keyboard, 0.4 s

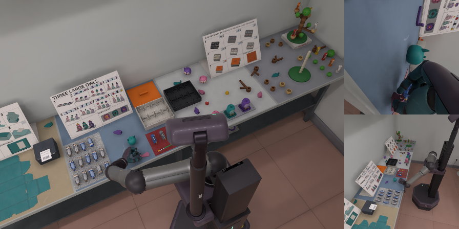R -263 1512 793, 77 57 28, -35 1 94, 4, tips 15 32 124, 16 59 126, 7 43 74, -10 40 66, -22 39 59. Base. Camera 1526, -4 81 58, 100 5 0

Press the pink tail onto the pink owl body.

> x4 thumb 1 4 0 index 1 -2 -1 little 1 0 -1
